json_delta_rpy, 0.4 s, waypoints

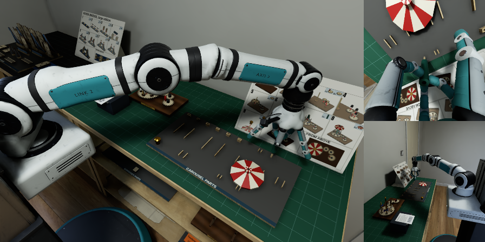R 608 -526 101, 2 -2 -100, 99 11 2, 14, tips 0 -15 132, 94 -30 143, 9 12 132, -9 12 132, -99 -32 141. Base. Camera -31 -570 644, 61 45 -65, 60 -80 1

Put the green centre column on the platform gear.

{"arm": {"position": {"x": 0.9, "y": 17.1, "z": 4.8}, "grip": 0.00, "thumb": {"thumb_x": 0.0, "thumb_y": 6.7, "thumb_z": -4.6}, "index": {"index_x": -4.8, "index_y": 1.3, "index_z": 2.3}, "middle": {"middle_x": -2.9, "middle_y": -5.0, "middle_z": -3.5}, "ring": {"ring_x": 4.2, "ring_y": -4.7, "ring_z": -3.8}, "little": {"little_x": -2.2, "little_y": -0.7, "little_z": -1.2}}, "base": {"forward": 0.0, "left": -0.1, "turn_left": 0.0}}
